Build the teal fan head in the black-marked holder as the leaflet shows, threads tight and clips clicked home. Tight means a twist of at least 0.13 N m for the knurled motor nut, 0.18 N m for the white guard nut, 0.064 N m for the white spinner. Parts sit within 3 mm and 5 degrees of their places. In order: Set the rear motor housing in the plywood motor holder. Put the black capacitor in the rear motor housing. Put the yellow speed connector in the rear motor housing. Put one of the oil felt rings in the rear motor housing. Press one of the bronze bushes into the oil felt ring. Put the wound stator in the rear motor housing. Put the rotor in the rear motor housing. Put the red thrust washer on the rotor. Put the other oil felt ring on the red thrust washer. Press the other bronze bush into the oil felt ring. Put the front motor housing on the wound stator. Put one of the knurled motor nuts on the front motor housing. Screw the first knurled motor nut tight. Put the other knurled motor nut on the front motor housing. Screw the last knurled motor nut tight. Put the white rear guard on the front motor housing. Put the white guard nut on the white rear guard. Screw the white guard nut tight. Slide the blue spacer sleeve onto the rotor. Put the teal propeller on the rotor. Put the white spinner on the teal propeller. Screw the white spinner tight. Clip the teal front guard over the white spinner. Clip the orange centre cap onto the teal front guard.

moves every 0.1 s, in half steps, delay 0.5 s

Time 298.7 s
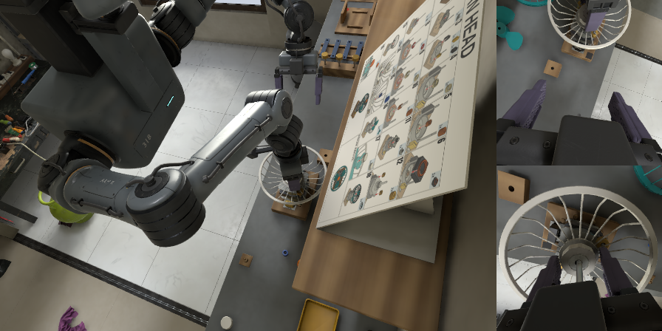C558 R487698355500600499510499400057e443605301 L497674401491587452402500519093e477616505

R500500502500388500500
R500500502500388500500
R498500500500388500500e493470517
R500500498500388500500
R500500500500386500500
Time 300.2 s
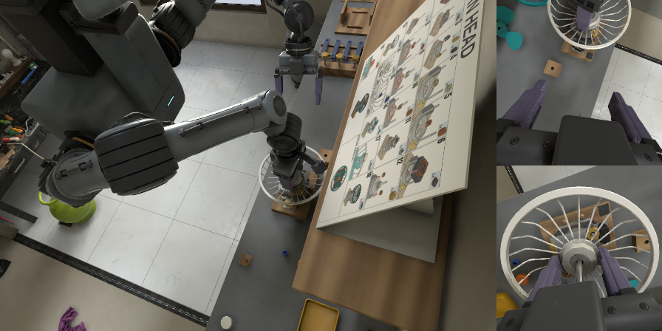C558 R488698355500600500527500596057e438586315 L497674401491587452402500519093e477616505

R500500500500388500500e500500500
R500500500500388500500e501502496
R500500500500388500500e500498502
R500500500500386500500e500498502
R500500500500386500500e500500500
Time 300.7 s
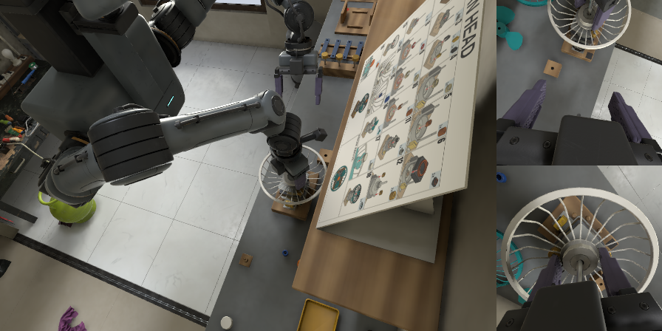C558 R488698356500600500427500568057e437584316 L497674401491587452402500519093e477616505

R500500500500396500460e500500500
R498500500500436500460
R498500500500478500460
hold
R500500500500500500460
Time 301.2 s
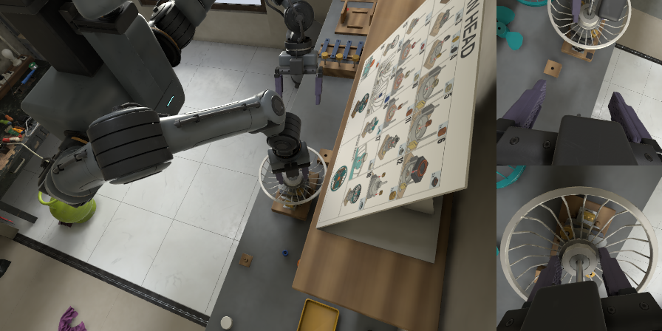C558 R488698356500600500406500467057e437584316 L497674401491587452402500519093e477616505

R500500498500502500490
R500500498500502502490
R500500498500500500490
hold
hold
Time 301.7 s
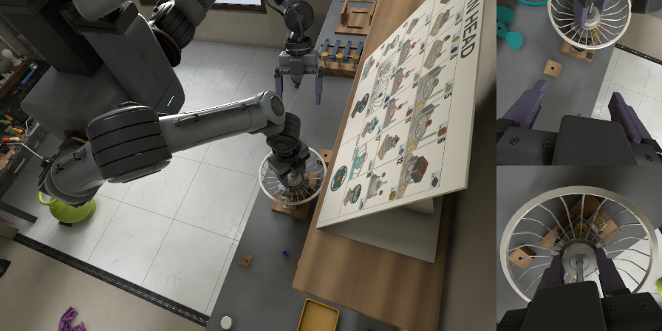C558 R487698356500600500419500441048e437584316 L497674401491587452402500519093e477616505

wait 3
R500500498500546500500
R500500498500592500500
R500500498500604502500
R500500498500606502500
R500500498500606500500
